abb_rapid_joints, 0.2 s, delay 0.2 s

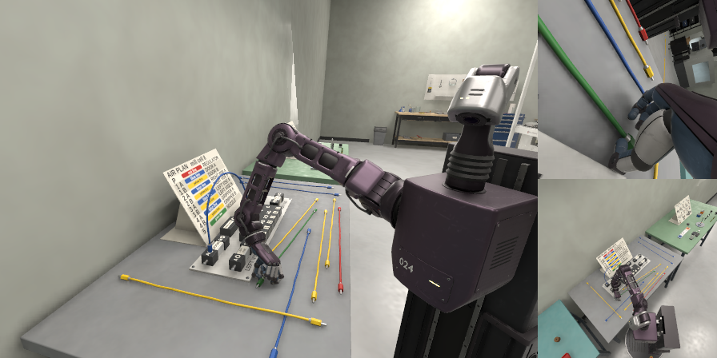R joints -45 124 -15 104 -1 49 -3, 312 -318 -1, 31 26 -92, -63 77 1, 17, tips 14 18 90, 14 59 91, 5 36 63, -8 34 56, -18 33 50. Torso joints 641. Base. Camera 588 281 541, -40 -86 -31, -91 42 2
MoveAbsJ [-45.1,123.9,-15.3,104.5,-1.2,49.3,-2.7], vmax, fine, tool0;
g_MoveTo 17.4;
Set_thumb [13.7,17.7,90.1];
Set_index [14.1,59.1,90.9];
Set_middle [4.7,36.4,62.6];
Set_ring [-8.1,34.0,55.8];
Set_little [-18.3,33.3,49.8];
Set_torso [641.4];
Set_base [0.0,0.0,0.0];

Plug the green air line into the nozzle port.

MoveAbsJ [-45.5,123.8,-15.0,104.1,-1.2,49.4,-2.7], vmax, fine, tool0;
g_MoveTo 10.5;
Set_thumb [14.4,22.2,90.7];
Set_index [14.8,53.1,91.8];
Set_middle [4.7,36.4,62.7];
Set_ring [-8.1,33.6,56.0];
Set_little [-18.1,33.3,49.1];
Set_base [0.0,-0.1,0.0];
